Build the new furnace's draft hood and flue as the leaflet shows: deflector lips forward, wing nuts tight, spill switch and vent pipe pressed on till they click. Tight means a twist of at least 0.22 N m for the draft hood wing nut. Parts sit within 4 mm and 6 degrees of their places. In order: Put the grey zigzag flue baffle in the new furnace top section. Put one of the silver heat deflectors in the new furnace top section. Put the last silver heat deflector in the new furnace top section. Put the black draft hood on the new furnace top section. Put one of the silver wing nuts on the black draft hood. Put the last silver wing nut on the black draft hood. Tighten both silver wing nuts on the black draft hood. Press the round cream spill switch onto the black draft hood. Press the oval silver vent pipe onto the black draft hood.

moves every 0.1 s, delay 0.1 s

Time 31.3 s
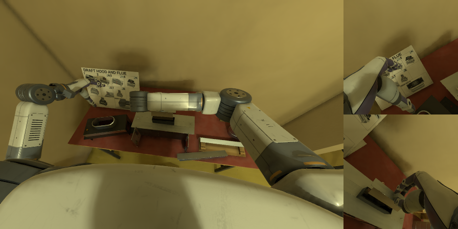C557 R482628337525597500513496599006t516536624i525557626m506558625r490543556l478542550e549581307 L402612347522595521485525404096t515512623i521394624m504394625r487393622l472396602e379607240

R505518499
R502522500e504516493
R501526500e500516493
R500527500e499514493
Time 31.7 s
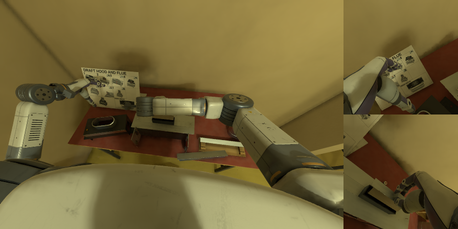C557 R483637337521598501513496599006t516536624i525557626m506558625r490543556l478542550e553587304 L402612347522595521485525404096t515512623i521394624m504394625r487393622l472396602e379607240

R500527500
R500526500e499516491
R500523499e499517491
R500519499e499516491
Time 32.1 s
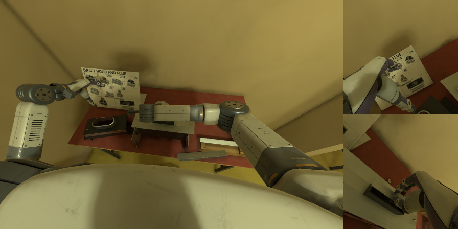C557 R483646337521598501513496599006t516536624i525557626m506558625r490543556l478542550e552591302 L402612347522595521485525404096t515512623i521394624m504394625r487393622l472396602e379608240

R500511500e499510494
hold
hold
hold
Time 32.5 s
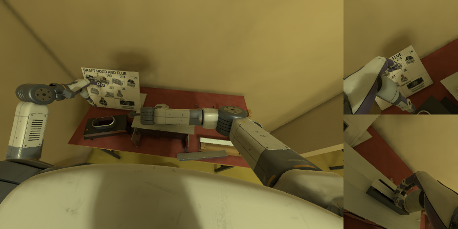C557 R483650337521598501513496599006t516536624i525557626m506558625r490543556l478542550e552595300 L402612347522595521485525404096t515512623i521394624m504394625r487393622l472396602e379607240

hold
Li501500500r500508501l500501501
Li502500500m501500500r500538496l502520507
Lm502500500r502563471l505552498
Li502500500r502554450l507563471
Lr502528451l505542452
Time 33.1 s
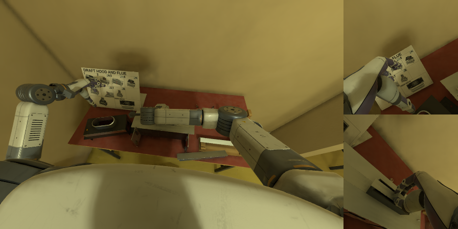C557 R483650337521598501513496599006t516536624i525557626m506558625r490543556l478542550e552595300 L402612347522595521485525404096t515512623i523395624m506394625r489455595l477447600e379608240

Lr501505472
Ll500500482
Lr500499497
R500500500t502513496i498492497m500494498 L509500500498503503500t500489501i500515501m500512500r500500499l501500498
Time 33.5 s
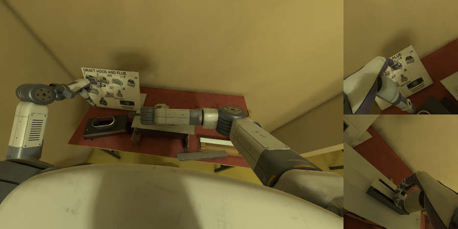C557 R483650337521598501513496599006t516536624i525557626m506558625r490543556l478542550e552595300 L402612347522595521485525404096t515512623i524395624m506394625r490460567l478461561e379608240

Rt499500500i500499500m500499500 L524500499495507508500t500488501r500500499
R500494500t500498500i500502500m500502500 L539500499492510512500t500487501i500513500m500512500
R500486500t500496500i500504500m500504500 L551501498491512513500t500488500i500509500m500512500
R500476500t500491499i500512499m500511499r500499502l500499501 L557501497492512512500t500494500i500505500m500510500
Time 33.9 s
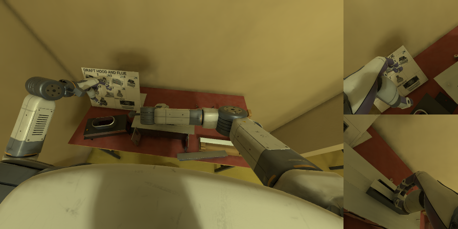C557 R483649337521598501513496599011t515533625i525558626m506559626r490543556l478542550e552595300 L412613346513598513474516405076t515499624i524411625m506407625r490460566l479461560e376604245

R500470500t500483499i499517499m500515499r500496504l500499503 L561502496494513511500t500495500i500504500m500505500
R509472499501499501500t500488500i499513500m500512500r500499505l501498506 L561502497496512509500t500496500m500501500
R527480498503498501500r500499503l501499504e531491504 L561503497498511506500t501484499i499507500m500506499r500500498l500500498
R546486498506497501500r500501505e550492500 L563504497499510504500t500495500i500503500m500503500r500500499l500500499
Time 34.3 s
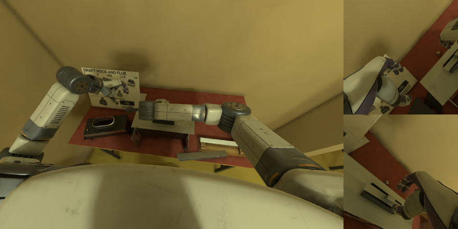C557 R485639337521598502513495599040t515519624i524574625m506574625r490541560l478540555e554592302 L435613345500600504457504410062t515492624i524416625m506414625r490460566l479461560e375598261

R556488498509496501500l500500502e561491495 L564505497500509502500t500502500i500499500m501500500r500500501
R559488496511496501500e565492489 L563506497500508501500r500500501l500500501
R560488496512495502500r500500502e567488484 L562507496500507499500
R559488496512495502500l500500502e568486478 L560508494501506498500
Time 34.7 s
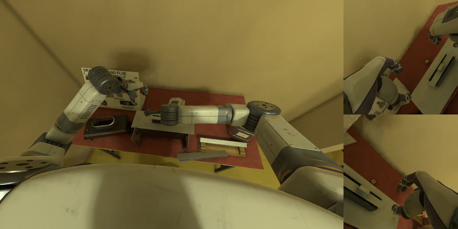C557 R506634336518597516508482598041t515519624i524575626m506574625r490541564l478540557e575589300 L459616344498600504447502415059t515490624i524416625m507416625r490460566l479461559e387605276

R560488496513495502500e568484471 L560508493501505498500
R561487496514495503500r500499501e568483463 L561509492501504498500
R561488496514495503500l501500501e566481456 L560510491501503497500
R560488496514495503500e562480449 L559512489502501497500
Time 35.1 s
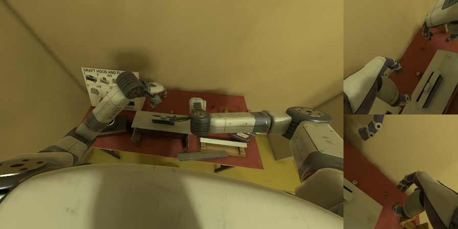C557 R532628335512592537501463593041t515519624i524575626m506574625r490540566l478540559e608581285 L486620341501600505441505419060t515491624i524416625m507415625r490460566l478461560e408614285

R559488496514495503500e557478442 L557513487502500497500
R559488495514495503500e552476436 L556514483502499497500
R560489496514495503500e544474433 L555516481502498497500
R560489496513496504500e536474432 L554519478502496497500
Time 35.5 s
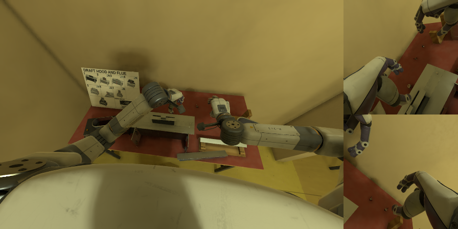C557 R552624335507585552497448585041t515519624i524575626m506574625r490540566l479540559e625574268 L505624336504600507442508419060t515491624i524416625m507415625r490460566l478461560e420619286

R560488497513496504500e527475433 L552521475502495498500
R557489496511497504500e520475439 L548524471501493498500
R553490497510497503500e512477450 L544527468501491499500
R546491497508498502500 L539531465500489499500
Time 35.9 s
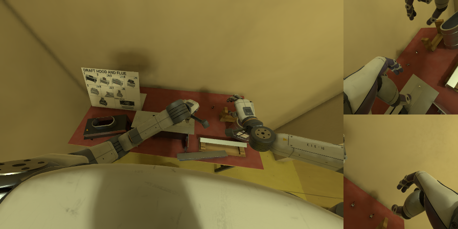C557 R577618334499575566497434575041t515519624i524575626m506574625r490540566l479540559e637562238 L527634325506599509450511414060t515491624i524416625m507415625r490460566l478461560e440626279

R540492498506498502500 L534535463500487500500
R528495499504499501500 L527538462499485501500
R515497500 L521541460498484501500e522508471
L513544461497482501500e514503485
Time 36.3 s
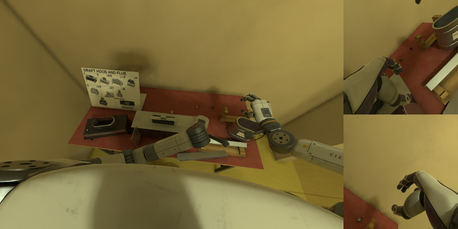C557 R589616334497571571496429570041t515519624i524575626m506574625r490540566l479540559e639558229 L539649310504600509468510406060t515491624i524416625m507415625r490460566l478461560e451631267

L505546463497481502500e508500498
L500547466496481501500e506498504
L496545470495482501500e505497507
L493541474495483500500e504497508
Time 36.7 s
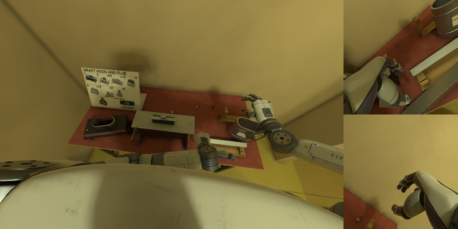C557 R589616334497571571496429570041t515519624i524575626m506574625r490540566l479540559e639558229 L540664297501600506489506401060t515491624i524416625m507415625r490460566l478461560e454631266

L492534480495485500500e503498505
L493525486496489500500e502500500
hold
L499503498
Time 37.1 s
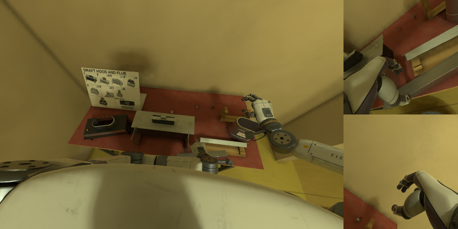C557 R589616334497571571496429570041t515519624i524575626m506574625r490540566l479540559e639558229 L537677289500600500507500400060t515491624i524416625m507415625r490460566l478461560e455630267

hold
L500500500
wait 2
L501510500
L503520499
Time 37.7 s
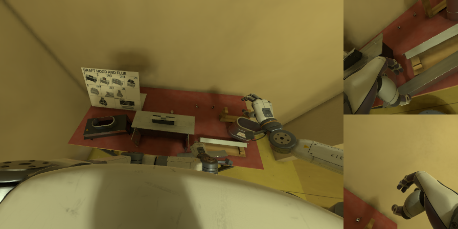C557 R589616334497570571496429570041t515519624i524575626m506574625r490540566l479540559e639558229 L537677289500600500507500400060t515491624i524416625m507415625r490460566l478461560e455630267

L503527499
L502528499
L501524500
L500519500
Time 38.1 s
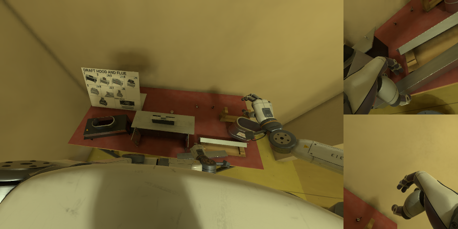C557 R589616334497570571496429570041t515519624i524575626m506574625r490540566l479540559e639558229 L538687289500600500507500400060t515491624i524416625m507415625r490460566l478461560e456631265

L500511500
hold
hold
hold
